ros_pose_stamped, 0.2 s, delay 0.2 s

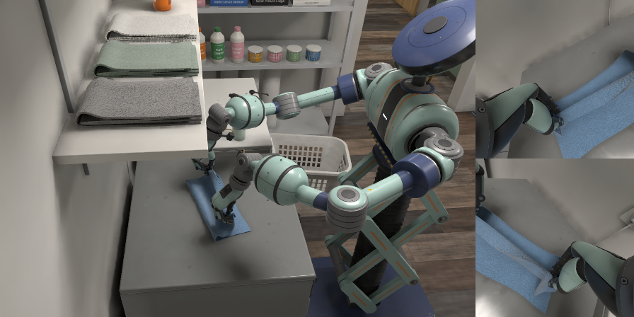R 686 -78 67, -25 -7 -97, 93 26 -26, 0, tips 15 40 124, 22 54 127, 5 45 122, -13 47 122. L 635 145 67, -20 -6 -98, -94 -26 21, 0, tips 22 -43 123, 24 -58 127, 5 -49 124, -12 -47 122. Camera 721 1072 1036, -9 -78 -62, -99 10 2
right_pose: {position: {x: 0.6857, y: -0.0780, z: 0.0672}, orientation: {x: -0.600, y: -0.790, z: 0.105, w: 0.079}}
right_gripper: {position: 0.0000}
right_thumb: {thumb_x: 0.0145, thumb_y: 0.0405, thumb_z: 0.1238}
right_index: {index_x: 0.0222, index_y: 0.0542, index_z: 0.1268}
right_middle: {middle_x: 0.0047, middle_y: 0.0448, middle_z: 0.1218}
right_ring: {ring_x: -0.0128, ring_y: 0.0471, ring_z: 0.1219}
left_pose: {position: {x: 0.6351, y: 0.1452, z: 0.0666}, orientation: {x: 0.793, y: -0.600, z: -0.062, w: 0.086}}
left_gripper: {position: 0.0000}
left_thumb: {thumb_x: 0.0222, thumb_y: -0.0429, thumb_z: 0.1229}
left_index: {index_x: 0.0239, index_y: -0.0583, index_z: 0.1265}
left_middle: {middle_x: 0.0053, middle_y: -0.0491, middle_z: 0.1241}
left_ring: {ring_x: -0.0125, ring_y: -0.0471, ring_z: 0.1219}

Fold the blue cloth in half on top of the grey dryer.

right_pose: {position: {x: 0.6798, y: -0.0811, z: 0.0631}, orientation: {x: -0.600, y: -0.788, z: 0.111, w: 0.083}}
right_thumb: {thumb_x: 0.0196, thumb_y: 0.0727, thumb_z: 0.1062}
right_index: {index_x: 0.0186, index_y: 0.0291, index_z: 0.1149}
right_middle: {middle_x: 0.0044, middle_y: 0.0420, middle_z: 0.1198}
right_ring: {ring_x: -0.0128, ring_y: 0.0471, ring_z: 0.1220}
left_pose: {position: {x: 0.6313, y: 0.1430, z: 0.0626}, orientation: {x: 0.792, y: -0.600, z: -0.063, w: 0.086}}
left_thumb: {thumb_x: 0.0195, thumb_y: -0.0716, thumb_z: 0.1067}
left_index: {index_x: 0.0191, index_y: -0.0344, index_z: 0.1154}
left_middle: {middle_x: 0.0048, middle_y: -0.0420, middle_z: 0.1202}
left_ring: {ring_x: -0.0125, ring_y: -0.0475, ring_z: 0.1219}
